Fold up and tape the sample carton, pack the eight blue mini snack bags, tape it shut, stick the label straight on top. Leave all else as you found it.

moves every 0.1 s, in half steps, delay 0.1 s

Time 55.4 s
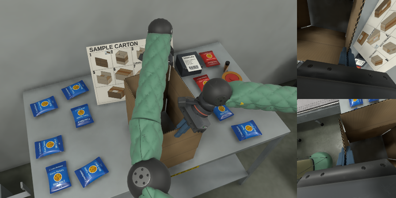C552 R527703366448582477460500592003e680679371 L519700436509599506459498591003e506670309

hold
hold
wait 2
L500496493
L498496492
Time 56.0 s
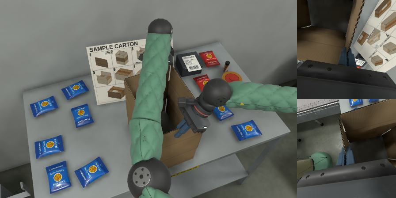C552 R527703365448582477460500592003e680679371 L519700436509599506459498591003e505670309

hold
hold
hold
R498498499
R498500499 L502500494
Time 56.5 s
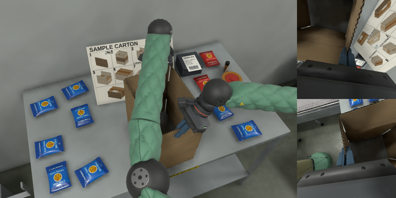C552 R527703365448582477460501592003e680679371 L519700436509599506459498591003e505671309

hold
R499500497 L501500496
R499500497 L501498496
L501500496
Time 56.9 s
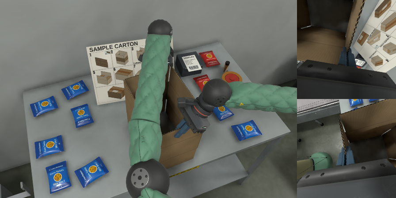C552 R527703366448582477460501592003e680679371 L519701436509599506459498591003e505671309

R499498497 L500496493
hold
hold
L501496496
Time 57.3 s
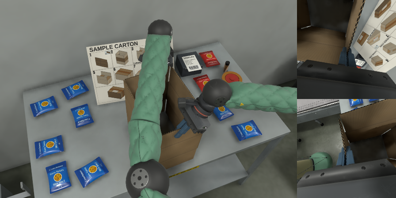C552 R527703365448582477460501592003e680679371 L519701436509599506459498591003e505671309

hold
hold
R499498497500500500523 L501496496500500500523
hold
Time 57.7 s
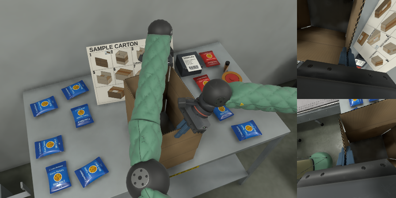C552 R527703365448582477460501592003e680679371 L519701436509599506459498591003e505671309

hold
hold
hold
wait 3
R501492496502500497500 L499494494
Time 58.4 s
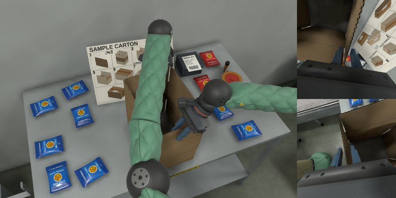C552 R527703366448582477460501592026e680680371 L519701436509599506459498591026e505671309

R502486497503500495503 L497488493499500502503
R504478498505500493500 L495482494498500503500
R504474501503500492497 L493476493499500504497
R506466502505500489500 L491470489498500506500
